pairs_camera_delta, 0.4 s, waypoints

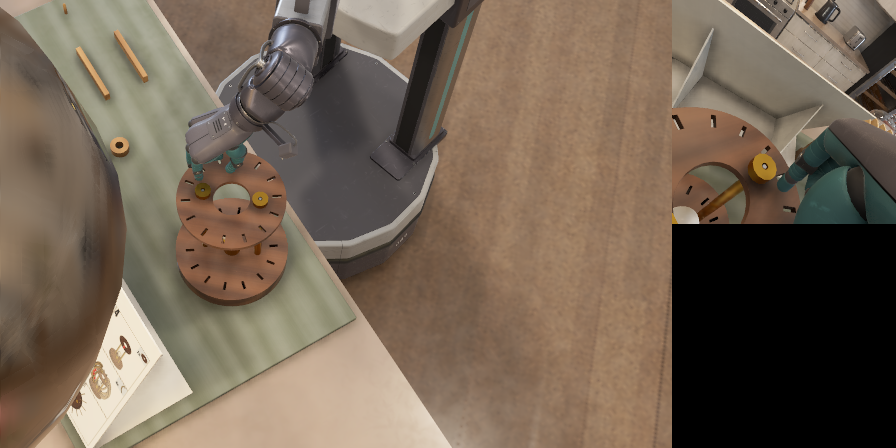R -196 -84 1786, -9 42 90, -95 24 -21, 19, tips 15 20 122, 15 71 123, 6 36 87, -8 31 78, -18 32 70. Base. Camera 2761, 8 -43 -90

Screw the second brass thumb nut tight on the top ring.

grip=-12 thumb thumb_x=+0 thumb_y=+8 thumb_z=-1 index index_x=+0 index_y=-8 index_z=-1 middle middle_x=+0 middle_y=+0 middle_z=+0 ring ring_x=+0 ring_y=-1 ring_z=-1 little little_x=+0 little_y=+0 little_z=+0
